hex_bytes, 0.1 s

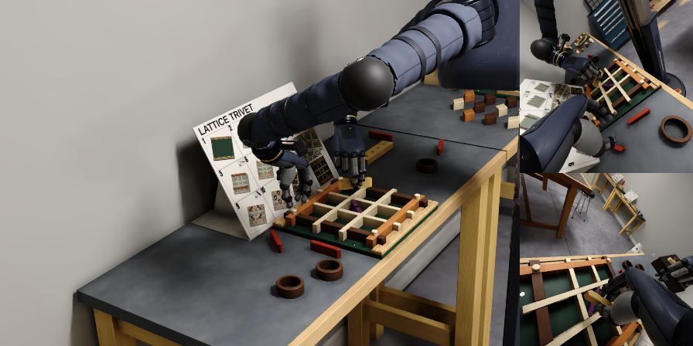R 192 767 1719, 0 100 -2, 6 -2 -100, 7, tips 15 35 124, 24 57 125, 7 57 125, -10 43 56, -22 42 51. L 37 724 1532, 0 100 0, -63 0 -78, 23, tips 15 -28 124, 24 -66 126, 6 -66 126, -10 -40 66, -21 -39 59. Base. Camera 866, -2 39 92, 100 6 0

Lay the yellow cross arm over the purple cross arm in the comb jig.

7EF84D8327F37F97B8FFF800800800800800800800800800800800800800800800800800800800800800C0B800800800800800800800800800800800800800800800800800800
